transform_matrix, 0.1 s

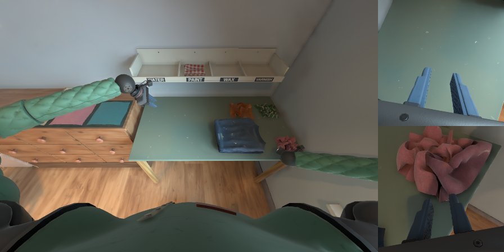R 524 -666 811, 49 -51 -71, -72 -69 0, 25. L 725 213 1092, 31 -43 -85, -95 -17 -26, 30. Base. Head 0 52. Camera 136 -2 1621, 61 0 -79, 0 -100 0
right matrix: 0.492 -0.721 0.488 0.524 -0.512 -0.693 -0.508 -0.666 0.705 0.000 -0.710 0.811; gripper: 0.025
left matrix: 0.031 -0.950 0.310 0.725 -0.889 -0.168 -0.426 0.213 0.457 -0.262 -0.850 1.092; gripper: 0.030
base: 0.000 0.000 0.000
head: 0.000 0.906

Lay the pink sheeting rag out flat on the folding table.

right matrix: 0.492 -0.721 0.488 0.528 -0.512 -0.693 -0.508 -0.671 0.704 0.000 -0.710 0.805
left matrix: 0.031 -0.950 0.310 0.725 -0.888 -0.168 -0.428 0.213 0.459 -0.262 -0.849 1.092
